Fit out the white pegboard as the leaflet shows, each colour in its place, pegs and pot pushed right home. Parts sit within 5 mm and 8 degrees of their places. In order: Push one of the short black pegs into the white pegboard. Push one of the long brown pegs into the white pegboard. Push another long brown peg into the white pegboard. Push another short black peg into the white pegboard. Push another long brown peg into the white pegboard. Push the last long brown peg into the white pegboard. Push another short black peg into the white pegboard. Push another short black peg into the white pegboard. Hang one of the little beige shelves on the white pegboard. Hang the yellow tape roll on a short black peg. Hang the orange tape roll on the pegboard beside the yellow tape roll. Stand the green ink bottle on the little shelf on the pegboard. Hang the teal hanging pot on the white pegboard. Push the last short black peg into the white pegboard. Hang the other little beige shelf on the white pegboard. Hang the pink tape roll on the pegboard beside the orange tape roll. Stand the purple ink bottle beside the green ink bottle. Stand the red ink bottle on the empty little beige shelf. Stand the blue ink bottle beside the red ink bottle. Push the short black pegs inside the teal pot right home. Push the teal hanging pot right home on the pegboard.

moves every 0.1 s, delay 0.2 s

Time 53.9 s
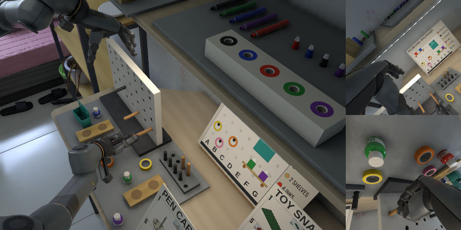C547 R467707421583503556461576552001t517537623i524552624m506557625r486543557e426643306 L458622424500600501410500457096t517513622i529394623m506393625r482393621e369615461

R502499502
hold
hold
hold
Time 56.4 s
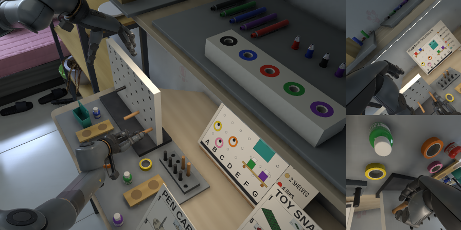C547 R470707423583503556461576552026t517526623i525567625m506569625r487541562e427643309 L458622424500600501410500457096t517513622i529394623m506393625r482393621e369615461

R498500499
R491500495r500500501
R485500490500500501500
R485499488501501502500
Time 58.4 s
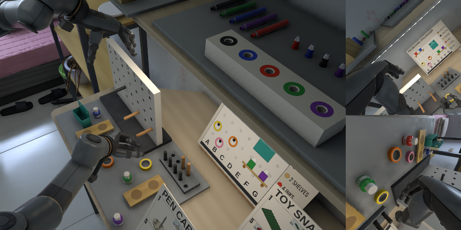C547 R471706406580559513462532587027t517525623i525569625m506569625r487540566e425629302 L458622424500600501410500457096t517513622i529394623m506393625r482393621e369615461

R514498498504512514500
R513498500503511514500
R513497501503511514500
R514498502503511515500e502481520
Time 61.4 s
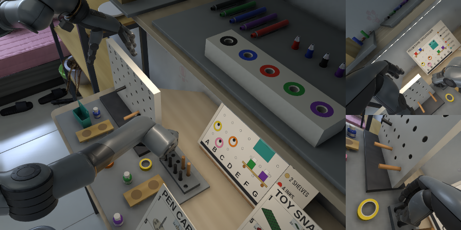C547 R492714411500600501524499597017t517529623i525563625m506563625r487540566e429635329 L459622424500600501410500457096t517513622i529394623m506393625r482393621e369615461

Rt500503500i500495500m500495500
Rt500503501i499495500m500495500
Rt500503501i499494500m500494500
R500498500t500501500i500499500m500499500
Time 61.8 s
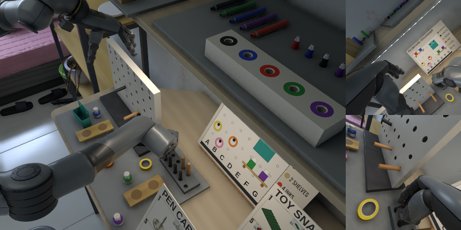C547 R492714411500600501524499597009t517532623i524558625m506557625r487540566e429635329 L458622424500600501410500457096t517513622i529394623m506393625r482393621e369615461

R499491500t501506497i500497498m500497498r500500499
R499484499500499499500t501513495i500496497m500495496r500500497e501487496
R498483498500497496500t501516494i500494497m500493496
R495486498499495493500t501509498i500497499m500496498r500500497
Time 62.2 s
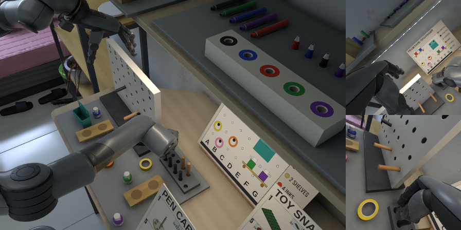C547 R492712411500600501524499597005t517533624i524554625m506555625r487540566e429634328 L459622424500600501410500457096t517513622i529394623m506393625r482393621e369615461

R493488497498493490500m500495498r500500497
R492488496498491487500
R490489496498489486500t500508497r500500497
R489489497498489486500
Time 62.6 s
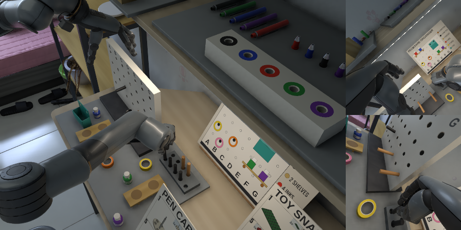C547 R491705410513599500515498599003t517535623i524554624m506555625r487540562e429624322 L458622424500600501410500457096t517513622i529394623m506393625r482393621e369615461

R488488499498489485500r500501497e495476492
R487487500498489485500
R486487500498490486500
R486487500497490486500m500494497r500501498
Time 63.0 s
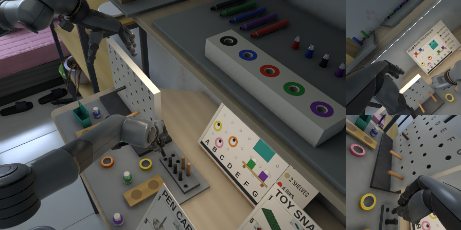C547 R487700409535594501498500600002t517535623i524554624m506555625r487541559e426614318 L459622424500600501410500457096t517513622i529394623m506393625r482393621e369615461

R484487502497489486500
R483487504498489486500
R483486506498489485500r500501500
R483486507498489485500t500510497i500496499m500493497
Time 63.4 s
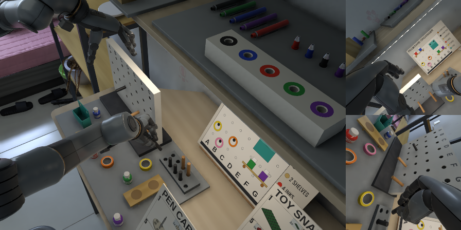C547 R480694410554584504483506598002t517535623i524554624m506555625r487542557e424610312 L458622424500600501410500457096t517513622i529394623m506393625r482393621e369615461

R482486510498489485500t500508498m500494497
R481487512498489485500i500497499
R480488514498489485500
R480488514498489485500
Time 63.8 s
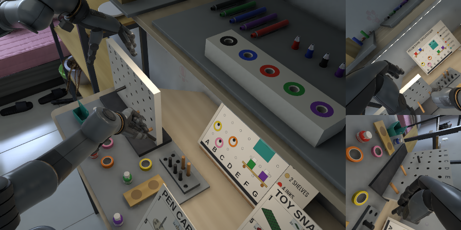C547 R473687414570570512469515594002t517535623i524553624m506555625r486543557e424614307 L459622424500600501410500457096t517513622i529394623m506393625r482393621e369615461

R480488515498489485500
R481488516498489485500
R482489516498490485500
R483490516498490485500
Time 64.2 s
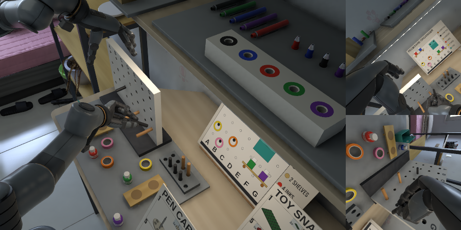C547 R465681420582553522459526587002t517535623i524553624m506555625r486543557e425616308 L459622424500600501410500457096t517513622i529394623m506393625r482393621e369615461

R484490517498489485500
R485491518498489486500
R486492518498489486500
R489492518498489485500
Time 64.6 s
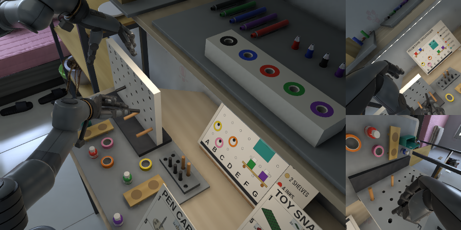C547 R459677427587537533454538580002t517535623i524553624m506555625r486543557e426617310 L458622424500600501410500457096t517513622i529394623m506393625r482393621e369615461

R491492518498490485500
R492492516498490485500e501498512
R494493514498490486500
R496495512498490487500
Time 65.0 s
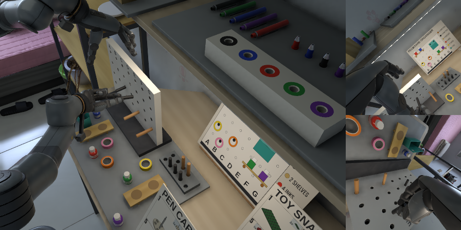C547 R454672436587517547452553570002t517535623i524553624m506555625r486543557e427617316 L458622424500600501410500457096t517513622i529394623m506393625r482393621e369615461

R500496510499493491500
R503498508499496495500
R502499505499498497500
R500500502
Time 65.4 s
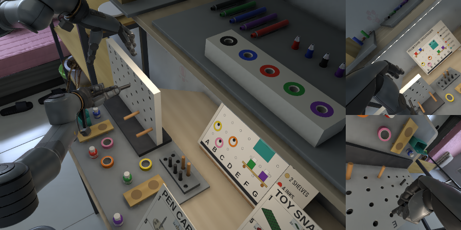C547 R453670442582504557453562563002t517535623i524553624m506555625r486543557e427618319 L458622424500600501410500457096t517513622i529394623m506393625r482393621e369615461

hold
hold
R504500502
R508500505
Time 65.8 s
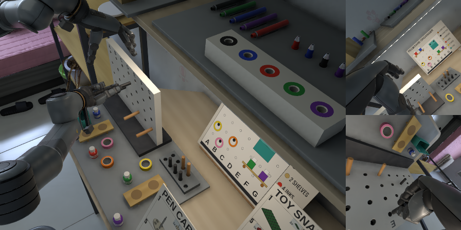C547 R453670443581503558454564562002t517535623i524553624m506555625r486543557e427618319 L458622424500600501410500457096t517513622i529394623m506393625r482393621e369615461

R508501505
R506501504
R505500504
R505500503
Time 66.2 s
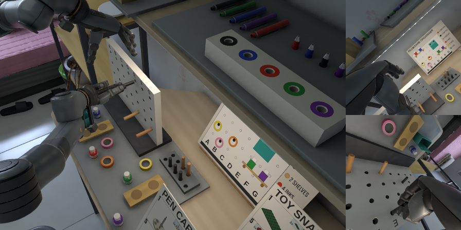C547 R456670445581503558454564562002t517535623i524553624m506555625r486543557e428619321 L459622424500600501410500457096t517513622i529394623m506393625r482393621e369615461

R506500503
R506499503
R504499503
hold
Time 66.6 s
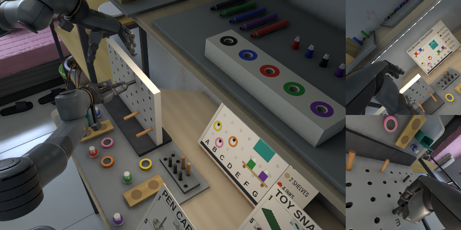C547 R459670446581503558454564562002t517535623i524553624m506555625r486543557e428619322 L458622424500600501410500457096t517513622i529394623m506393625r482393621e369615461

R499500500t499508497i500499499
hold
hold
hold
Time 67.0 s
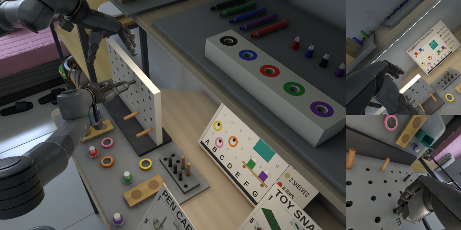C547 R459670446581503558454564562002t517535623i524554624m506555625r486543557e428619323 L458622424500600501410500457096t517513622i529394623m506393625r482393621e369615461

R504500503
R508500505
hold
R502500501
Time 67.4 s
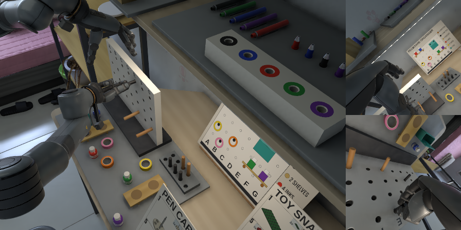C547 R461670448581503558454564562002t517535623i524554624m506555625r486543557e428620324 L458622424500600501410500457096t517513622i529394623m506393625r482393621e369615461

Rt500509497i500497499m500493496
hold
Rt500507498i500498500m500494497
Rt500502499i500499500m500498499
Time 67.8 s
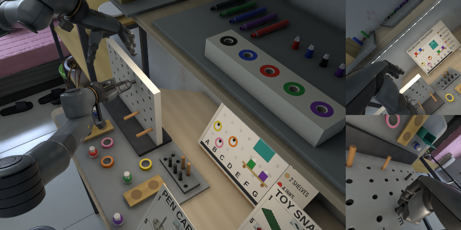C547 R461670448581503558454564562002t517536622i524554624m506555624r486543557e428620324 L458622424500600501410500457096t517513622i529394623m506393625r482393621e369615461

Rt500499500i500501500m500501500
Rt500499500i500502500m500501500
Rt500498500i500503500m500502500
Rt500498500i500503500m500502500
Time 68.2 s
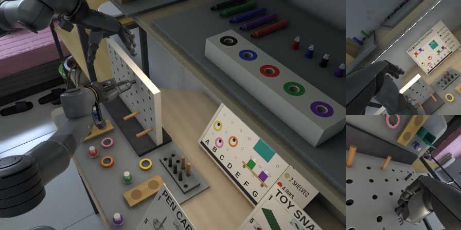C547 R461670448581503558454564562005t517534623i524555624m506556624r486543557e428620324 L458622424500600501410500457096t517513622i529394623m506393625r482393621e369615461

Rt500494500i501508500m500508500r500499501
R499500500t500491500i501511500m500512500r500499505
Rt500493501i501510501m500510500r500497507
Rt500497501m500505500r500498507
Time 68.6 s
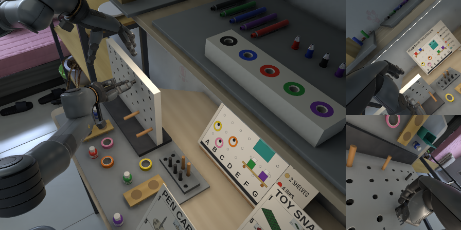C547 R461670448581503558454564562014t517530623i525560624m506561624r486542557e428620324 L459622424500600501410500457096t517513622i529394623m506393625r482393621e369615461

R498500499r500499505
R492499496i500501500r500500503
R485499491
R486499488501502501500r500500501
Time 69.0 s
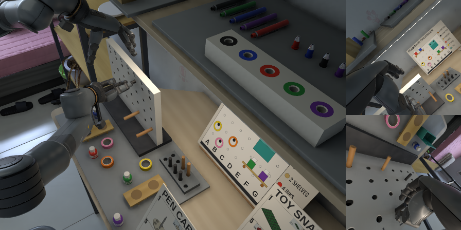C547 R460670447581503558453564562026t517525624i525568625m506569624r487540566e428619323 L459622424500600501410500457096t517513622i529394623m506393625r482393621e369615461

R491499487502504503500
R499500486504506506500
R505500486505509508500
R509501485506511510500
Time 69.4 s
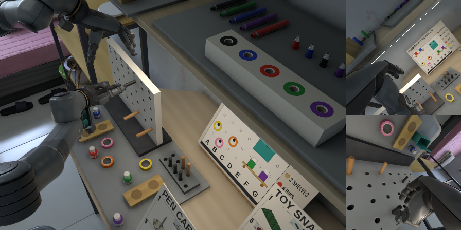C547 R456669441584505554454559566026t517525624i525568625m506569624r487540566e427620318 L458622424500600501410500457096t517513622i529394623m506393625r482393621e369615461

R510501483507512511500
R510499482507513511500
R510498482507513511500
R511499482507512512500e498501488
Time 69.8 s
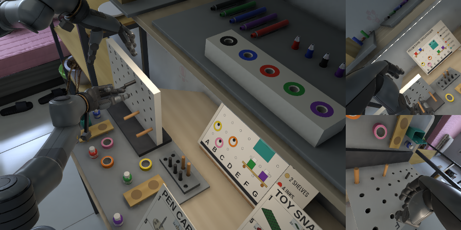C547 R460670434591515539459545579026t517525624i525568625m506569624r487540566e427622313 L459622424500600501410500457096t517513622i529394623m506393625r482393621e369615461

R513501483507513512500e498499491
R514500484507513511500
R514500484507513511500
R514501484507513512500
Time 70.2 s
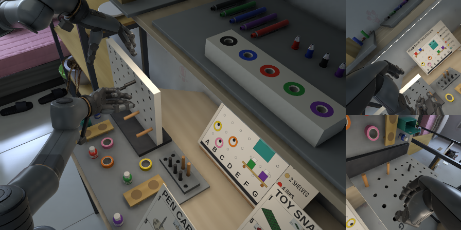C547 R466670426593528523469529590026t517525624i525568625m506569624r487540566e426622308 L458622424500600501410500457096t517513622i529394623m506393625r482393621e369615461

R514502484507512512500
R514503485507512511500
R514503486507513511500
R514504487507513512500
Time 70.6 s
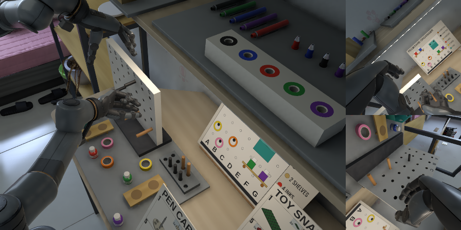C547 R472671418590542510482514597026t517525624i525568625m506569624r487540566e425623304 L458622424500600501410500457096t517513622i529394623m506393625r482393621e369615461

R514503489507513512500
R514505490507513511500
R513505491507512511500
R513506491507512512500
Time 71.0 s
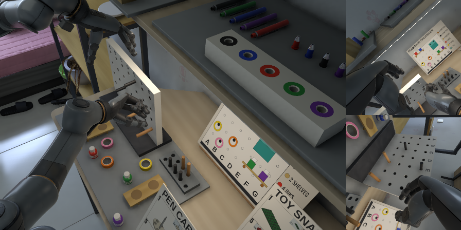C547 R478674413582557498501502600026t517525624i525568625m506569624r487540566e425625303 L458622424500600501410500457096t517513622i529394623m506393625r482393621e369615461

R514506492507513511500
R514506493507513511500e501499503
R514507494506513512500
R515507495506513512500
